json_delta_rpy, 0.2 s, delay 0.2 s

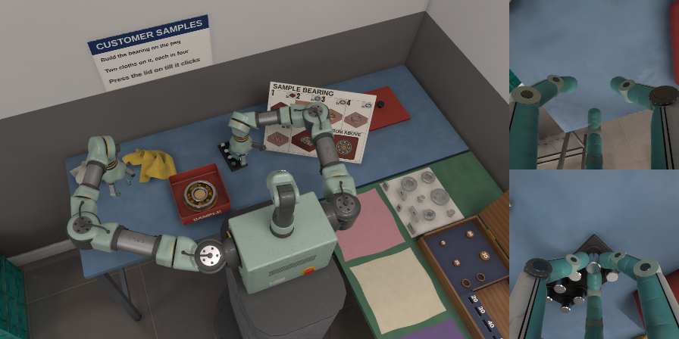R 525 -46 42, 0 0 -100, -36 93 0, 14, tips 0 -15 146, 12 7 145, -13 8 145. L 485 438 165, 0 0 -100, 12 -99 0, 45, tips 0 30 147, 27 -15 146, -26 -15 147. Base. Camera -448 269 1560, 50 -19 -84, -35 -94 1

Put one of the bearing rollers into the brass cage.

{"right": {"position": {"x": -9.5, "y": 17.4, "z": 19.4}, "grip": 0.00, "index": {"index_x": -1.1, "index_y": -0.8, "index_z": 0.0}}}
